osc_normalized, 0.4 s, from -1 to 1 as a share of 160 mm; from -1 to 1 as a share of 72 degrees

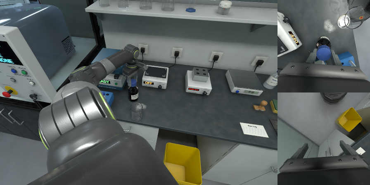R 641 -234 219, 0 0 -100, 0 100 0, 110. L 423 642 150, -1 0 -100, -96 -29 0, 45. Camera 101 71 738, 38 58 -72, 84 -54 0

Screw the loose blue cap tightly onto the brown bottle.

[0.036, 0.235, -0.117, 0.100, -0.001, -0.063, -1.00, -0.004, 0.000, -0.097, 0.002, 0.000, -0.009, 0.35]
